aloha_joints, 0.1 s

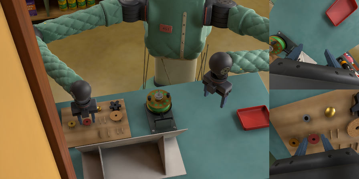R joints 92 59 -85 108 -87 96 -150, 740 -339 27, 0 0 -100, -32 95 0, 47. L joints 107 49 -83 110 107 -104 25, 689 212 203, 0 0 -100, 62 79 0, 75. Torso joints 461. Camera 1808 104 1514, -65 -13 -75, -16 99 -4
[1.865, 0.861, -1.455, 1.923, 1.870, -1.812, 0.445, 0.68, 1.609, 1.036, -1.482, 1.888, -1.518, 1.673, -2.614, 0.42, 0.461]

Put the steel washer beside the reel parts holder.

[1.865, 0.861, -1.455, 1.923, 1.870, -1.812, 0.445, 0.68, 1.618, 1.034, -1.474, 1.885, -1.509, 1.687, -2.614, 0.42, 0.461]
